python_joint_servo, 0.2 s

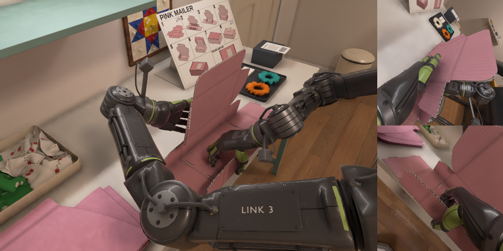R joints 52 14 -82 115 16 -91 72, 390 65 15, 6 2 -100, 95 30 6, 57, tips 15 14 125, 21 85 125, 4 86 125, -12 79 122, -28 81 109. L joints 63 29 -55 63 120 -98 20, 449 94 159, -89 -39 -25, -46 74 49, 29, tips 55 -104 75, 27 -143 97, 4 -153 102, -18 -145 97, -40 -123 86. Torso joints 343. Base. Camera 135 528 596, 50 -58 -64, -76 -65 0
right.servo_j([0.901, 0.237, -1.423, 2.001, 0.275, -1.593, 1.250])
right.gripper.move(0.057)
right.move_thumb(0.015, 0.014, 0.125)
right.move_index(0.021, 0.085, 0.125)
right.move_middle(0.004, 0.086, 0.125)
right.move_ring(-0.012, 0.079, 0.122)
right.move_little(-0.028, 0.081, 0.109)
left.servo_j([1.101, 0.513, -0.953, 1.106, 2.098, -1.704, 0.348])
left.gripper.move(0.029)
left.move_thumb(0.055, -0.104, 0.075)
left.move_index(0.027, -0.143, 0.097)
left.move_middle(0.004, -0.153, 0.102)
left.move_ring(-0.018, -0.145, 0.097)
left.move_little(-0.040, -0.123, 0.086)
torso.move(0.343)
base.move(0.000, 0.000, 0.000)

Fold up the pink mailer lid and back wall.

right.servo_j([0.895, 0.238, -1.424, 1.987, 0.292, -1.587, 1.246])
right.gripper.move(0.054)
right.move_thumb(0.015, 0.013, 0.125)
right.move_index(0.021, 0.081, 0.125)
right.move_middle(0.004, 0.084, 0.126)
right.move_ring(-0.013, 0.079, 0.122)
right.move_little(-0.027, 0.082, 0.109)
left.servo_j([1.076, 0.550, -0.949, 1.219, 2.058, -1.686, 0.281])
left.move_thumb(0.055, -0.104, 0.074)
left.move_little(-0.039, -0.120, 0.089)
